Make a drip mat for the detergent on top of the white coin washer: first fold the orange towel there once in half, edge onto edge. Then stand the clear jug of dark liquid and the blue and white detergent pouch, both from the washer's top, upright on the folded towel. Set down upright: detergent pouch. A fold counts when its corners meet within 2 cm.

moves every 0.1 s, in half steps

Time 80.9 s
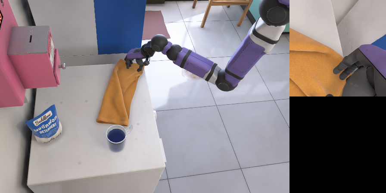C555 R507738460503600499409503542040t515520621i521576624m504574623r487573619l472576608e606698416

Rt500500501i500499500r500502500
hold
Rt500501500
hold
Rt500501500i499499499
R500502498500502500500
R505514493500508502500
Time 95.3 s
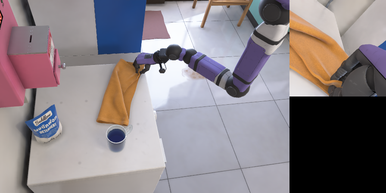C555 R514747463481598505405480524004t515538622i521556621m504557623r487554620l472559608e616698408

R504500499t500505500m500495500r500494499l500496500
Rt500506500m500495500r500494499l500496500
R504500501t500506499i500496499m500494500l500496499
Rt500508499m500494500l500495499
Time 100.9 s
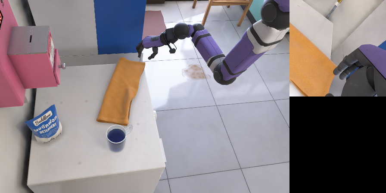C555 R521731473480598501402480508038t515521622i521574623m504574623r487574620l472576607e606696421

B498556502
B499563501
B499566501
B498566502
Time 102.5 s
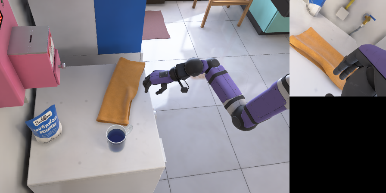C555 R530731420480598501402480507038t515521622i521574623m504574623r487575620l472576607e615697369

R484478465516510503500t500485500i500515500m500515500r500515500l500512497
R472468438520510503500t500478500i500521498m500522500r500521500l501514496
R461462429522510504500t500476500i500522496m500523500r500521500l500519492
R452462423518506501500i500515496m500516500
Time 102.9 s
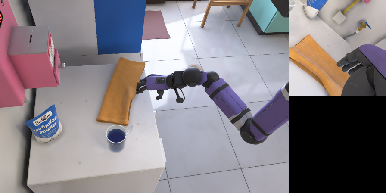C555 R523724408478596516403476511089t515495622i521599621m504600623r487599620l472596601e621698356

R450466414512504498500
R443472415509502497500r500503500
R442480409503500494500r500503499
R442488409497498491500
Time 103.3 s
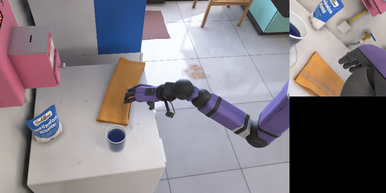C555 R512719390482596520403479510093t515490622i521603619m504604623r487604619l472601598e625698353

R438492410493500491500
R438498410488504488500
R438500410484506485500
R443498417480508484500
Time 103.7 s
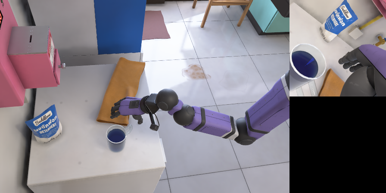C555 R500719371491599512402490514093t515490622i521603619m504605623r487605619l472601598e611697355

R450500425480510484500
R461500443482510487500
R471500458487508492500
R487502482493506495500
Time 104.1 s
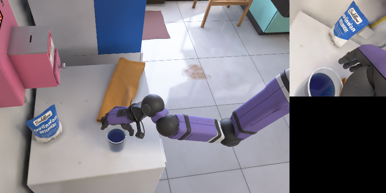C555 R493719360499600501402499520093t515490622i521603619m504605623r487605619l472601598e595694351

hold
hold
hold
hold
hold
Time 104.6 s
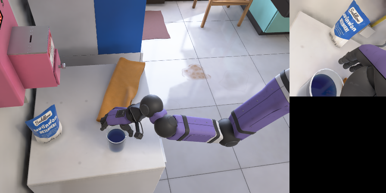C555 R492719360500600500402500521093t515490622i521603619m504605623r487605619l472601598e593693350

R500516502
R500532500
R502546498
R501546496
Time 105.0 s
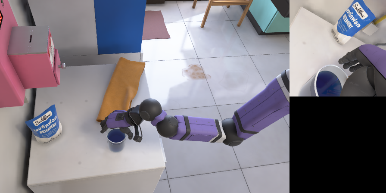C555 R492725359500600500402500521093t515490622i521603619m504605623r487605619l472601598e597694352

R501542496
R503534496
R500518498
hold
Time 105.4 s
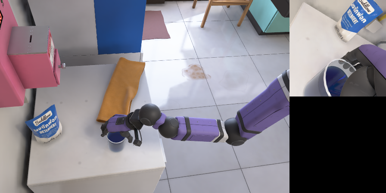C555 R492731359500600500402500521093t515490622i521604619m504605623r487605619l472601598e601695353

hold
hold
Rt500509500i500493502m500492500r500490500l500494503
Rt500512500i500489503m500489500r500487500l500492504
Rt500511500i500501500m500489500r500488500l500493504
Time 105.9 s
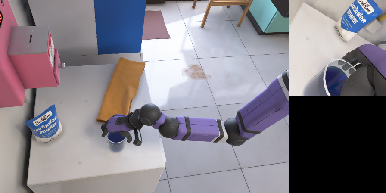C555 R492731359500600500402500521085t515498622i521598621m504598623r487596619l472596601e601695353

Rt500511500m500490500r500489500l500494503
Rt500506500i500499500m500500499r501500500l500499501
Rt501523499i500487503m500498500r500503500
Rt502538494i499479504m500492500
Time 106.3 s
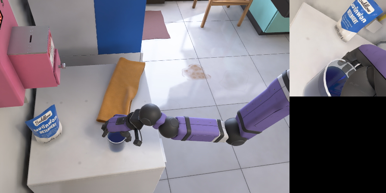C555 R493731359500600500402500521076t515504622i521598621m504592623r488591619l472592603e601695353

Rt503543491i499478503m501490500
Rt503545489i499477502m501489499
Rt503546488r500497500l500498501
Rt503546488i499480502
